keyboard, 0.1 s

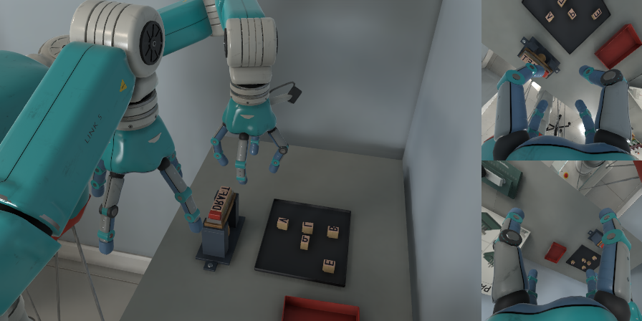R -117 380 435, 0 100 0, 44 0 90, 126, tips 0 -73 123, 72 0 123, 0 72 123, -72 0 123. L 15 465 642, 0 100 0, 97 0 -23, 70, tips 0 42 123, 42 0 123, 0 -42 123, -41 0 123. Camera 704, 0 58 81, 100 0 0

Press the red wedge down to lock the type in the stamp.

esc
